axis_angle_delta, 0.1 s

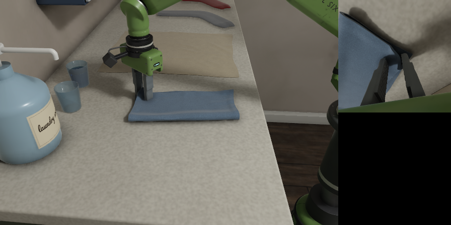R 529 -74 10, 1 0 -100, 78 -62 1, 27. Camera 381 556 419, 10 -80 -58, -99 -11 -2

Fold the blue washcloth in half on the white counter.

position: 1.8 -1.2 0.5; rotation: -0.60 -0.80 0.00 3.5; gripper: 3.0
